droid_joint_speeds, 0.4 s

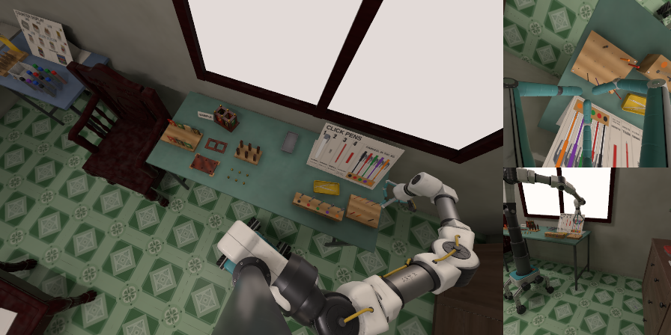R joints 85 37 -126 48 -65 58 78, 650 -349 912, 0 0 -100, -30 95 0, 20, tips 0 -16 167, 14 8 168, -14 8 168. Torso joints 540. Base. Head 39 69. Camera 20 26 2039, 28 23 -93, 63 -78 -1

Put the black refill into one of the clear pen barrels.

[0.00, 0.00, 0.00, 0.00, 0.00, 0.00, 0.00, 0.82, 0.000, -0.028, 0.027, 0.023, 0.013, 0.027, -0.022, 0.012, 0.027, 0.000, 0.000, 0.000, 0.000, 0.00, 0.00]
